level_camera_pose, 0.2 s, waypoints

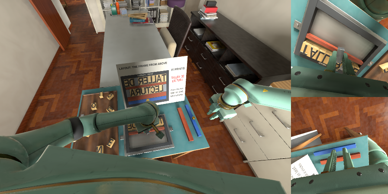R 345 523 241, 0 100 0, 16 0 -99, 18. L 6 585 186, -1 100 0, -90 -1 -44, 17. Base. Camera 654, 0 83 56, 100 0 0
R586631310500600500516500401018 L501646296499600500410499456017 B500500500

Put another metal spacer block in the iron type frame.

R586631310501600500516500401018 L523648294500600500402500482000
